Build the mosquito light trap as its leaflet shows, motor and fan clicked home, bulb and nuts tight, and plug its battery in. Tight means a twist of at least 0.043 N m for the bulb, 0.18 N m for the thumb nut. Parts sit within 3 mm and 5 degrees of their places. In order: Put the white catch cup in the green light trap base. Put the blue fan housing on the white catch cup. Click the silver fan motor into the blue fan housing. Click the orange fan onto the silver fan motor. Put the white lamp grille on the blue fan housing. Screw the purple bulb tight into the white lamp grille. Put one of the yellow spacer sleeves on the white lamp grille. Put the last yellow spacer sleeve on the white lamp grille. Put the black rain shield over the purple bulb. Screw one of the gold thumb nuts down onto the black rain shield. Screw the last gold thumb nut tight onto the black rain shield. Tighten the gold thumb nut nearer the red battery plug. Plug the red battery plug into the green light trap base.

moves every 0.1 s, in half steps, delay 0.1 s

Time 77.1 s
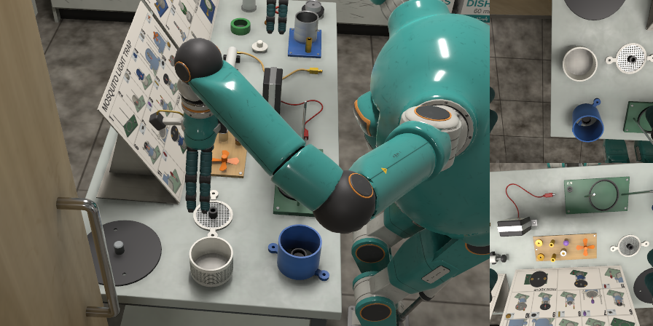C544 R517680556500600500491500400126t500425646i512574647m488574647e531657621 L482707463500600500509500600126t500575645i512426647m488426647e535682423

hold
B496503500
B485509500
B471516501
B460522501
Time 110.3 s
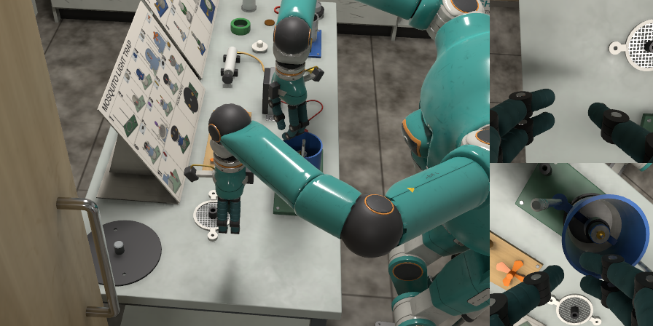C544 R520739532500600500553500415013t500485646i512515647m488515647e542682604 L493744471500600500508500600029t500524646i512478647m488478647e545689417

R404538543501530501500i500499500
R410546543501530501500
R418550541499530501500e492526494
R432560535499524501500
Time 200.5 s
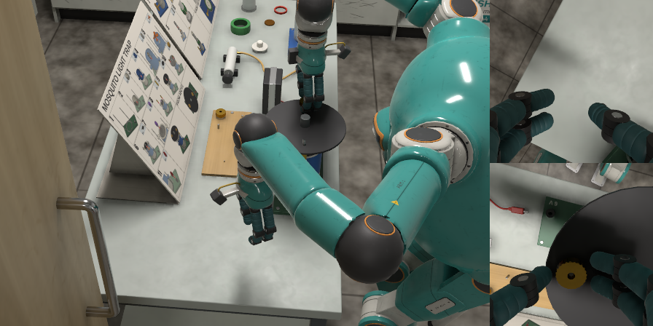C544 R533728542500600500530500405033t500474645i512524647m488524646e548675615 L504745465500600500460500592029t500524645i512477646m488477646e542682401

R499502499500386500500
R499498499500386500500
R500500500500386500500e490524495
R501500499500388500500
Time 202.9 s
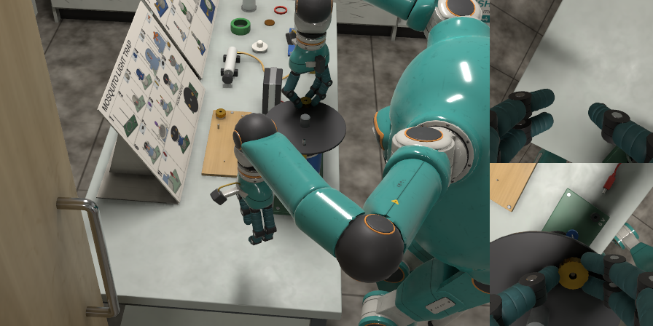C544 R533729542500600501591500542017t500482645i512516646m488516646e544684614 L504745465500600500460500592029t500524645i512477646m488477646e542682401

R499498501500610500500t500511496i500491497e511468503
R499500501500610500500t500512496i500489497m500490497
R499498501500610500500
R499498501500610500500e513470502
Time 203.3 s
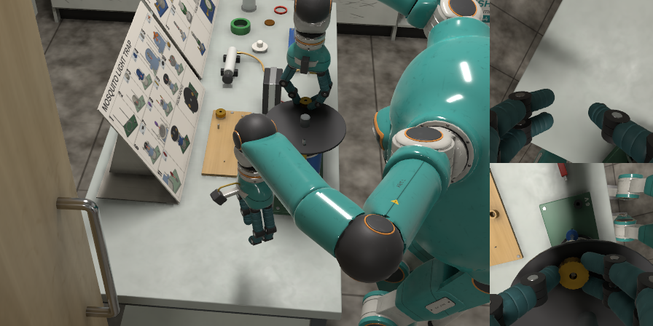C544 R532729542500600500596500472017t500483645i512516646m488516646e547678615 L504745465500600500460500592029t500524645i512477646m488477646e542682401

R501500501500612500500t500508497i500492497m500494498
R500500500501610501500t500509497i500491497m500492498
R500500500500610500500t500511496i500490496m500491497e514472501
R501498501499610501500t500510497i500491497m500493498
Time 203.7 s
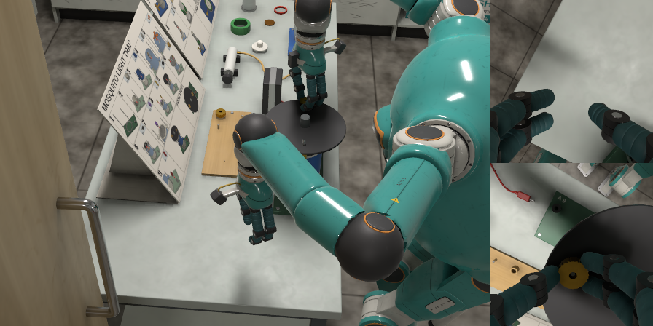C544 R533729542500600501536500407017t500482645i512516647m488516647e549672615 L504745465500600500460500592029t500524645i512477646m488477646e542681401

R501498501500610500500t500511496m500492497
R503498500500610500500t500512495i500490496m500491496e516466494
R503498500500610500500
R503498500500610500500m500491497
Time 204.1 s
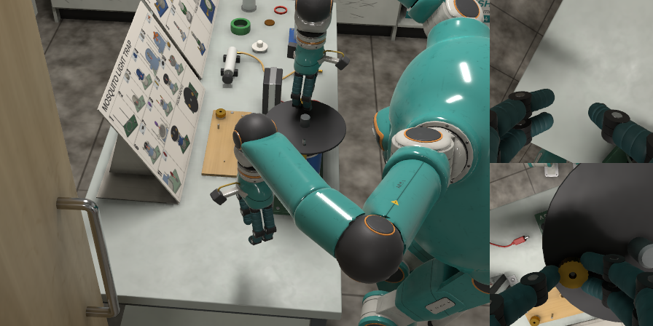C544 R533729542500600500456500410016t500482645i512516647m488516646e552666614 L504745465500600500460500592029t500524645i512477646m488477646e542682401

R501498499500610500500t500512495e517466492
R501498499500608500500
R500498497500608500500
R500498497500610500500e519464485
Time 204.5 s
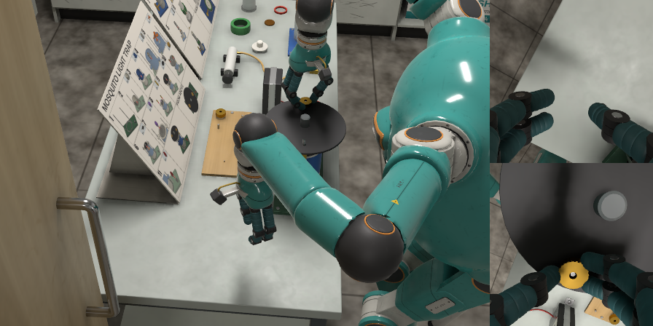C544 R533729542500600500405500470016t500483645i512516647m488516647e556659613 L504745465500600500460500592029t500524645i512477646m488477646e542682401

R500498497500610500500
R499498496500610500500
R499500496500610500500
R499500496500610503500e510484491
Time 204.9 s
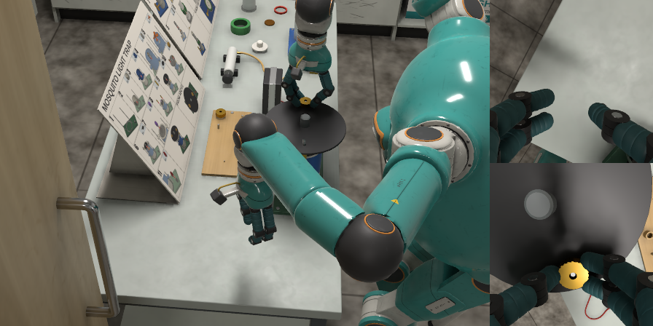C544 R533729542501600500413500550016t500482645i512516647m488516647e559652609 L504745465500600500460500592029t500524645i512477646m488477646e542682401

R499500499500610503500e501498499
R499500499500610500500
R497500500500602500500
R499500499500564500500
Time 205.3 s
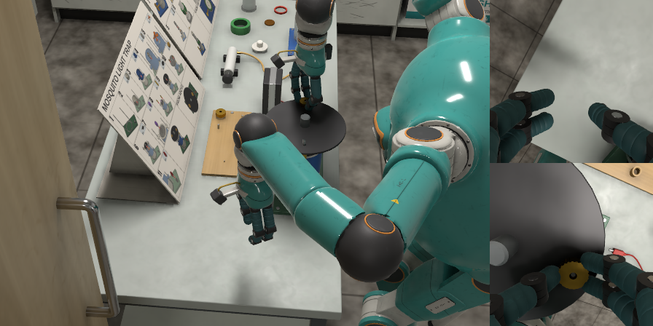C544 R533729542500600500476500597016t500483645i512516647m488516647e561650608 L504745465500600500460500592029t500524645i512477646m488477646e542682401

R499500499500524500500
Rt500510496i500491497m500492497
Rt500511496i500490497m500491497
Rt500509496i500492497m500493497
Rt500503499i500497499m500497499
R497500500500496500500t500499500i500501500m500501500
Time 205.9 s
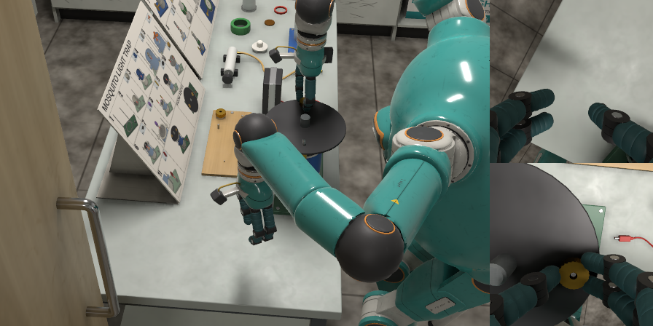C544 R533729542500600500495500600017t500483645i512516647m488516647e562648606 L504745465500600500460500592029t500524645i512477646m488477646e542682401

R499500499500490500500t500498500i500502500m500502500
R500500500500478500500t500497500i500503500m500503500
R501502501500442500500t500496500i500504500m500504500
R501500501500404500500t500495500i500506499m500507499e482530516
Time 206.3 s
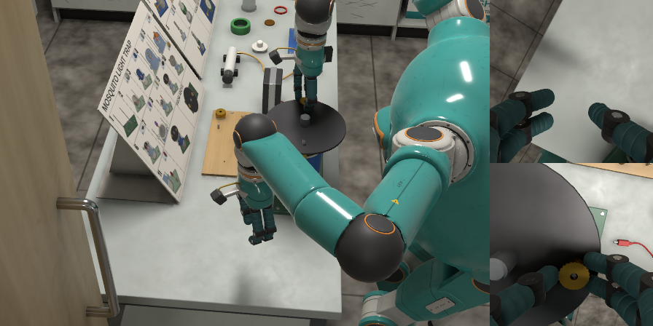C544 R533729541500600500482500598022t500480645i512519647m488519647e562648607 L504745465500600500460500592029t500524645i512477646m488477646e542682401

R501500501500384500500t500496500i500505500m500505500
R501500501500380500500t500497500e481534517
R501502501500382500500
R500500503500382500500
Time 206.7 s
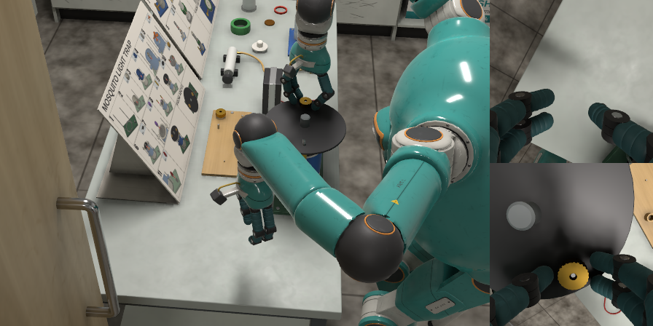C544 R533729542499600500415499552032t500475645i512524647m488524647e558655611 L504745465500600500460500592029t500524645i512477646m488477646e542682401

R499500501501380499500e482534513
R499500501501382499500
R500500500500380500500
R501500501500380500500e487530509
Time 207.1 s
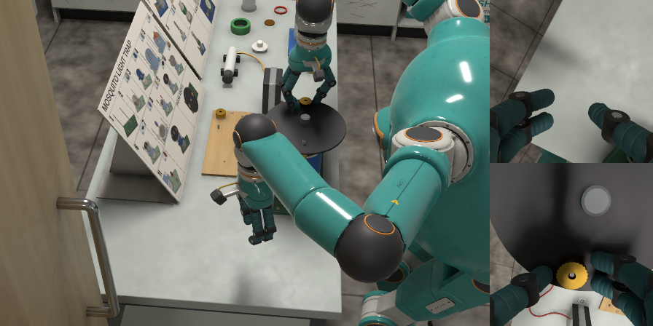C544 R533729542500600500406500467033t500475645i512524647m488525647e554663613 L504745465500600500460500592029t500524645i512477646m488477646e542682401

R501500501500380500500
R499500501500380500500
R497500500501380499500e486530502
R497500500501382499500
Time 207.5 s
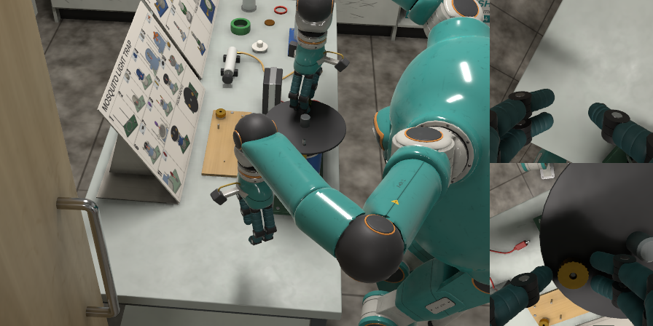C544 R533729542500600500467500406033t500475645i512524647m488525647e550670615 L504745465500600500460500592029t500524645i512477646m488477646e542682401

R499500499500382500500
R499500499500382500500e486530496
R499502499500380500500
R499500499500380500500e489528497
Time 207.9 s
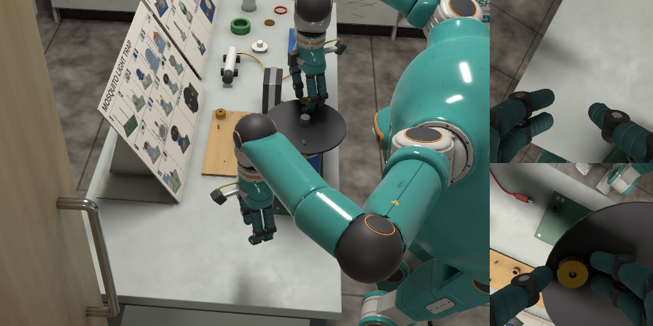C544 R533729542500600500551500414033t500475645i512524647m488525647e547677615 L504745465500600500460500592029t500524645i512477646m488477646e542682401

R499500499500380500500
R500500497500382500500e492520497
R500502497500380500500
R500498497501380501500
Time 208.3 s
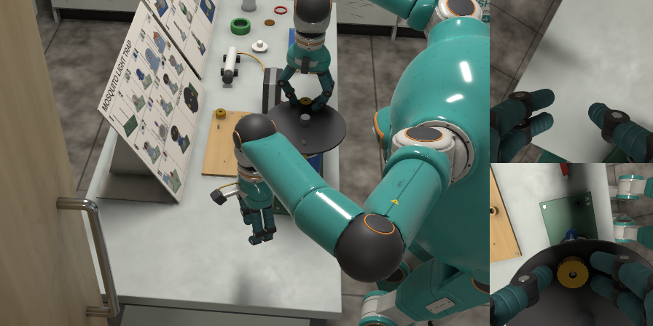C544 R532729542500600500599500485033t500475645i512524647m488525647e545683614 L504745465500600500460500592029t500524645i512477646m488477646e542682401

R501500499500380500500e499502499
R501502499500380500500
R501498501500382500500e497508497
R503502500500388500500
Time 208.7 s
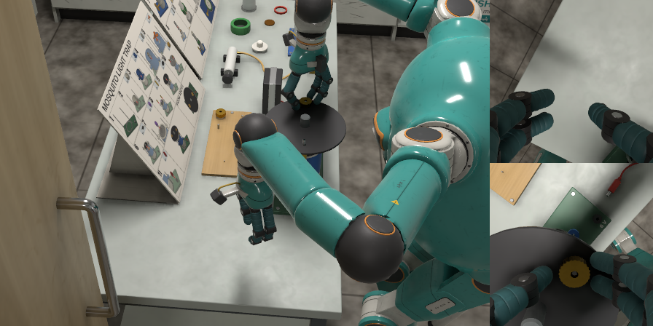C544 R533729541500600500574500568033t500475645i512524647m488525647e544685614 L504745465500600500460500592029t500524645i512477646m488477646e542682401

R500500500500430500500
R500502500500474500500
hold
hold
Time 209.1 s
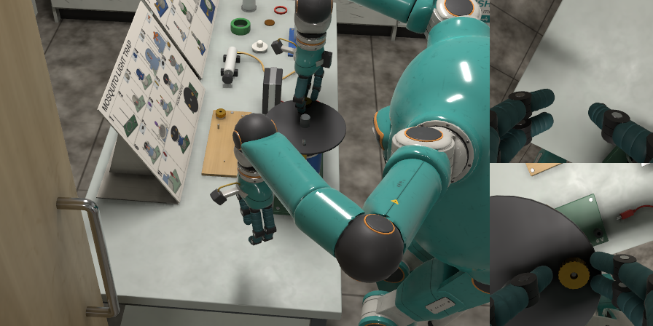C544 R533729542500600500539500592033t500475645i512524647m488525647e543688613 L504745465500600500460500592029t500524645i512477646m488477646e542682401

R500500500500502500500t500504500i500495500m500495500
R501498501t500511500i500488500m500488500
R501498501500502500500t500511500i500487500m500487500
R500500500500502500500t500503500i500498499m500498499
R499500499500508500500t500503498i500497498m500498498
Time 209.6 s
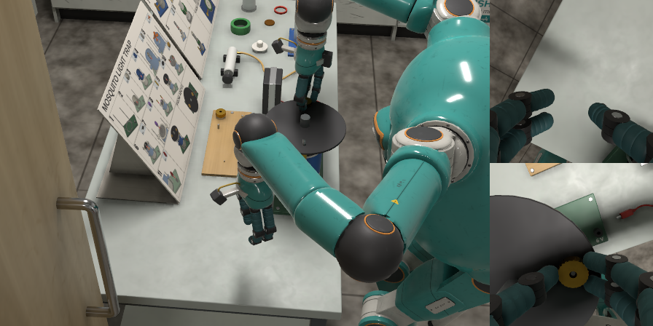C544 R533729542500600500540500592018t500481646i512517648m488517647e543688613 L504745465500600500460500592029t500524645i512477646m488477646e542682401

R499500499500520500500t500508496i500493496m500495497
R497500500500554500500t500512495i500490496m500491497
R499500501500590500500m500491497e508476506
R499498501500606500500i500490497m500490497
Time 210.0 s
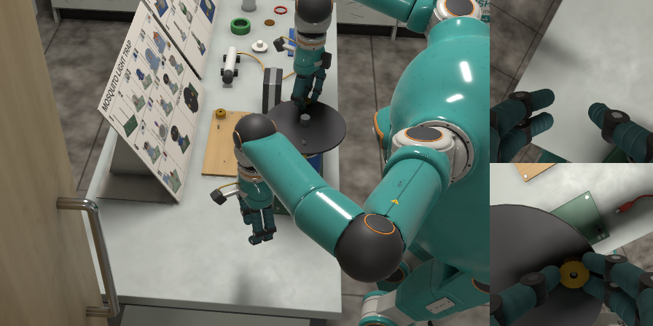C544 R533729542500600500557500582017t500483645i512517646m488517646e543687613 L504745465500600500460500592029t500524645i512477646m488477646e542682401

R499498501500610500500
R499500501500610500500t500511496m500491497
R499500501500610500500t500510496i500491497m500492497e511470503
R501500501500610500500t500511496i500490497m500491497
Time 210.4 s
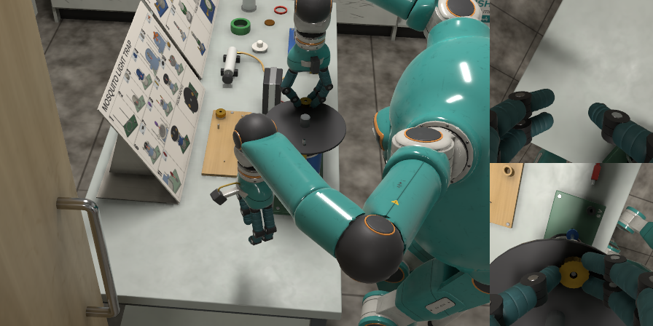C544 R532729542500600500599500516017t500483645i512517646m488516646e545682614 L504745465500600500460500592029t500524645i512477646m488477646e542682401

R501500501500610500500
R501500501500610500500i500491497e511474503
R501500501500612500500m500492497
R501502501500610500500e513470499
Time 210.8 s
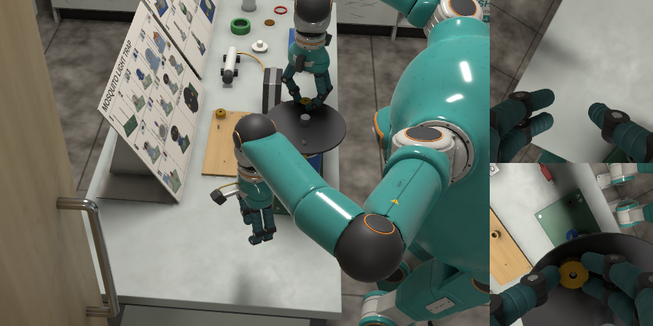C544 R532729542500600500579500439016t500483645i512516646m488516646e548676615 L504745465500600500460500592029t500524645i512477646m488477646e542682401

R503502500500610500500
R503500500500610500500
R503500500500610500500e516468499
R503500500500610500500
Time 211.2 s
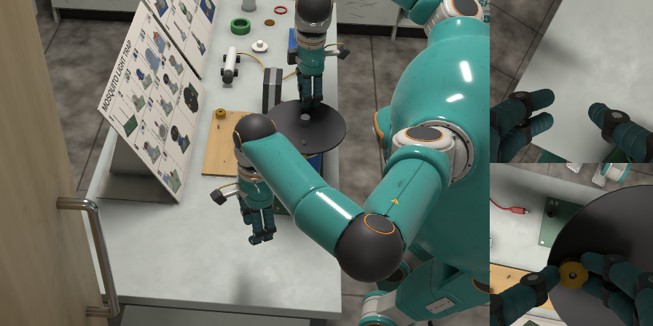C544 R533729542500600500510500400016t500482645i512516646m488516646e550670615 L504745465500600500460500592029t500524645i512477646m488477646e542682401

R503500497500610500500
R503500497500610500500e514470495
R501500499499610501500
R503500497499612501500e519464491
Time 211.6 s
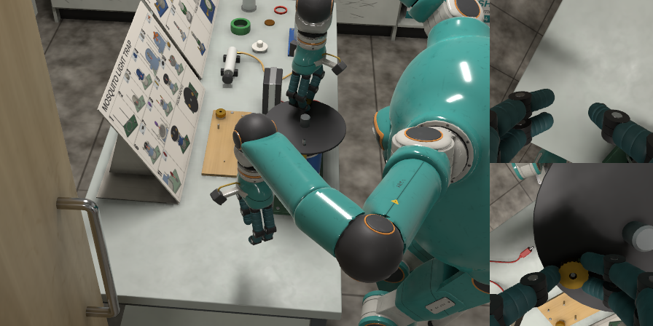C544 R533729542500600500434500425016t500483645i512516646m488516646e553664614 L504745465500600500460500592029t500524645i512477646m488477646e542682401

R503500497500610500500
R500500497500610500500
R500500497500610500500e519466485
R500500497500610500500
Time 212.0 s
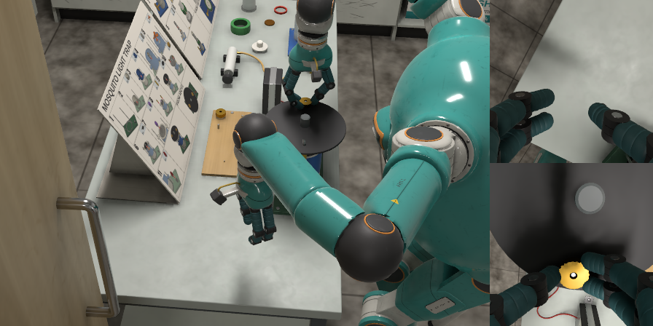C544 R533729542500600500400500497016t500483645i512516646m488516646e557657612 L504745465500600500460500592029t500524645i512477646m488477646e542682401

R500500497500610500500
R500500497499610501500
R499500499499610501500e512482492
R499500499500610500500
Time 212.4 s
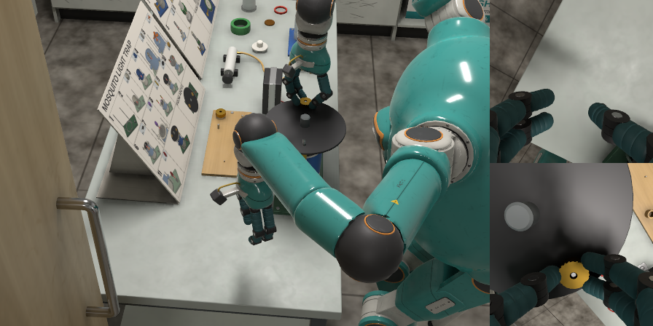C544 R533729542500600500429500571016t500483645i512516646m488516646e561650608 L504745465500600500460500592029t500524645i512477646m488477646e542682401

R499500499500604500500
R499500499500564500500
R500500500500522500500
R500500500500504500500
